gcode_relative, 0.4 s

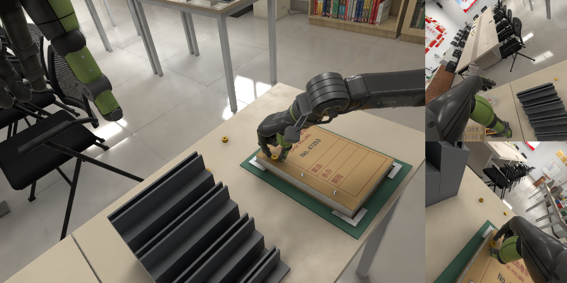R 484 -330 49, 0 -1 -100, 100 -9 0, 7, tips 15 32 125, 15 63 126, 7 45 69, -10 42 61, -22 41 56. L 515 30 450, 0 0 -100, -100 0 0, 96, tips 15 12 123, 21 -106 124, 4 -106 125, -13 -107 122, -28 -104 102. Camera 270 132 567, 49 -57 -66, -83 -53 -16

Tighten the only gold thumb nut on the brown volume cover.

T1 G91 G1 X0.1 Y0.5 Z0.1 A0.0 B0.0 C0.0 S3.7
T1 M100 (thumb) -13.9 5.6 -0.4
T1 M100 (index) 13.5 -5.1 -0.4
T2 G91 G1 X0.0 Y0.1 Z0.0
